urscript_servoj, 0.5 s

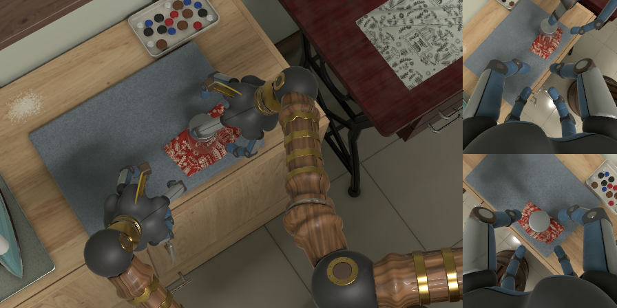R joints -69 79 110 96 -44 -67 48, 737 85 168, 37 35 -86, 6 -93 -36, 105, tips 0 -62 179, 62 0 179, 0 63 179, -62 0 179. L joints 50 15 -33 113 45 -103 86, 659 294 208, 38 -48 -79, -20 -88 44, 63, tips 0 41 179, 40 0 179, 0 -41 179, -41 0 179. Torso joints 474. Camera 227 424 1713, 26 -19 -94, -55 -84 2
servoj([-1.1969, 1.3741, 1.9123, 1.6719, -0.7607, -1.1725, 0.8329]) # right
rq_move(118) # right
set_thumb([0.000, -0.062, 0.179]) # right
set_index([0.062, 0.000, 0.179]) # right
set_middle([0.000, 0.063, 0.179]) # right
set_ring([-0.062, 0.000, 0.179]) # right
servoj([0.8769, 0.2698, -0.5786, 1.9653, 0.7794, -1.7988, 1.5087]) # left
rq_move(173) # left
set_thumb([0.000, 0.041, 0.179]) # left
set_index([0.040, 0.000, 0.179]) # left
set_middle([0.000, -0.041, 0.179]) # left
set_ring([-0.041, 0.000, 0.179]) # left
set_torso([0.474])

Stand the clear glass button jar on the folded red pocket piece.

servoj([-1.2014, 1.4149, 1.8803, 1.9499, -0.7611, -1.3802, 0.6652]) # right
rq_move(117) # right
servoj([0.8767, 0.2703, -0.5786, 1.9643, 0.7789, -1.7981, 1.5086]) # left
set_index([0.040, 0.000, 0.178]) # left
